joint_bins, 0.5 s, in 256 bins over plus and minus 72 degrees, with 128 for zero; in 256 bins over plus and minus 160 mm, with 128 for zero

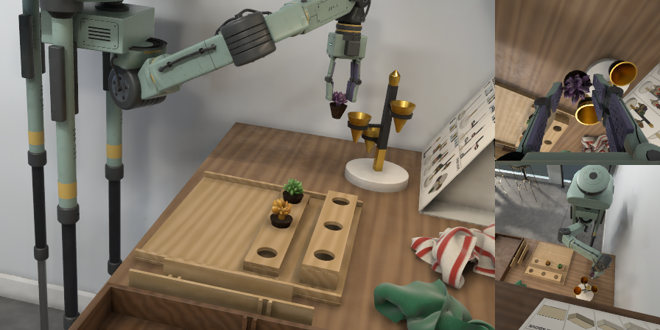R joints 30 118 -79 88 114 -105 127, 708 144 201, 3 -10 -99, 90 43 -2, 46. Torso joints 619. Base. Camera 771 -1388 619, -17 91 -39, 97 22 9

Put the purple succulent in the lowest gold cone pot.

102 123 113 88 117 126 116 91 129 128 128 128
